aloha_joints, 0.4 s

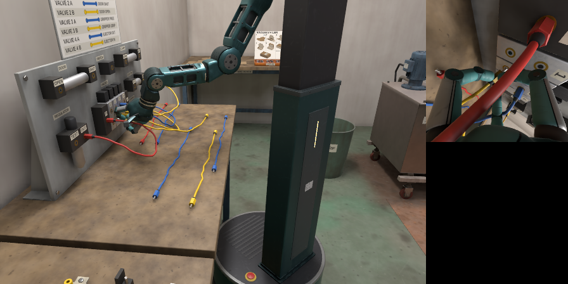R joints -74 23 66 -14 -70 68, 353 473 904, 83 26 -49, 52 -7 85, 11, tips 0 -15 139, 9 5 136, -14 8 138. Torso joints 786. Base. Camera -690 864 1290, 71 -56 -42, -62 -78 -2
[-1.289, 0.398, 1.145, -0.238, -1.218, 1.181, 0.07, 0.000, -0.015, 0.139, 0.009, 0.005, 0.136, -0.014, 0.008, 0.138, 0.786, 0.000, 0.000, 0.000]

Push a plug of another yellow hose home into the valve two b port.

[-1.302, 0.386, 1.183, -0.250, -1.210, 1.165, 0.00, 0.000, -0.012, 0.136, 0.009, 0.005, 0.135, -0.009, 0.006, 0.135, 0.786, 0.000, 0.000, 0.000]
